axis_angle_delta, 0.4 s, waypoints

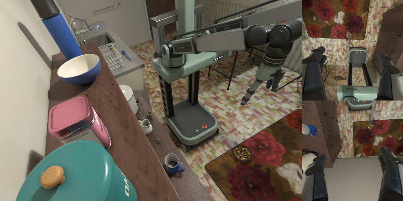R 683 -170 1237, 0 0 -100, 0 100 0, 126, tips 0 -75 146, 12 74 147, -12 74 147. L 683 170 1264, 0 0 -100, 0 -100 0, 126, tips 0 75 145, 12 -74 147, -12 -74 147. Camera 934 -685 1715, -69 20 -69, 43 89 -17

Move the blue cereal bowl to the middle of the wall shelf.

right position: 0.0 0.0 0.4
left position: 0.0 0.0 0.5
